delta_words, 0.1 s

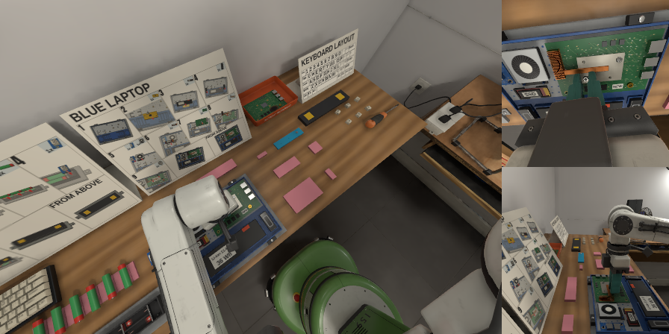R -83 525 58, 0 100 0, 77 0 64, 13. Base. Head -35 68. Camera 569, 0 93 38, 100 0 0

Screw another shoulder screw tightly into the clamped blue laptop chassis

R right 0 ccw 28 B500500500
